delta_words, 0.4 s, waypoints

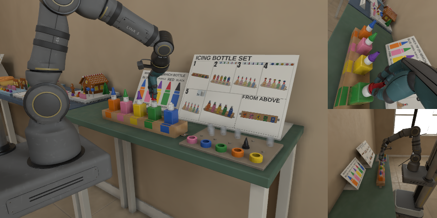R -45 196 876, -1 100 0, -27 0 96, 8, tips 13 28 104, 20 49 106, 5 49 105. Base. Camera 329, -1 28 96, 100 4 0

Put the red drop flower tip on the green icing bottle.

R down 7 cw 1 open 2t500499500i500502500m500502500 B500499500
